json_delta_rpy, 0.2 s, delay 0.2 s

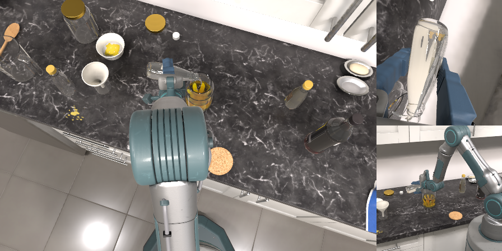R 673 -255 198, 88 -33 -35, 31 -16 94, 52. Camera 226 -96 1040, 26 -14 -95, -45 -89 1

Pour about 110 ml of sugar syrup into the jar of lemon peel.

{"arm": {"position": {"x": 1.0, "y": -1.5, "z": 2.3}, "rotation": {"roll": 1.6, "pitch": -0.7, "yaw": -0.8}, "grip": 0.47}}
